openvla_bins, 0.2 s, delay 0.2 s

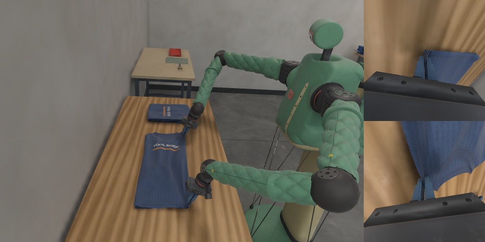R 12 88 1701, -43 80 42, -90 -36 -24, 5. L 34 377 1166, -43 80 41, -90 -36 -24, 5. Base. Camera 910, 6 -88 -47

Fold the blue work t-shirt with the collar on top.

128 127 127 127 128 128 102 128 127 128 128 129 128 102 128 128 128
